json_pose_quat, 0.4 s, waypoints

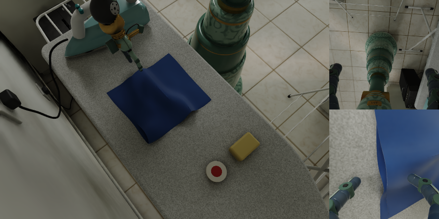R 49 -480 922, 44 5 -89, 90 -3 44, 49, tips 0 -30 96, 0 30 97. L 357 -25 1234, 0 0 -100, 0 -100 0, 83, tips 0 50 96, 0 -49 97. Camera 383 -651 1533, -27 23 -94, 63 77 1
{"right": {"position": [0.049, -0.480, 0.922], "rotation": [0.140, 0.693, 0.683, 0.182], "gripper": 0.049, "thumb": [0.000, -0.030, 0.096], "index": [0.000, 0.030, 0.097]}, "left": {"position": [0.357, -0.025, 1.234], "rotation": [0.001, -1.000, 0.000, 0.001], "gripper": 0.083, "thumb": [0.000, 0.050, 0.096], "index": [0.000, -0.049, 0.097]}}

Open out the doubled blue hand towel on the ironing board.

{"right": {"position": [0.045, -0.484, 0.909], "rotation": [0.147, 0.691, 0.682, 0.188], "gripper": 0.042, "thumb": [0.000, -0.027, 0.096], "index": [0.000, 0.028, 0.097]}}
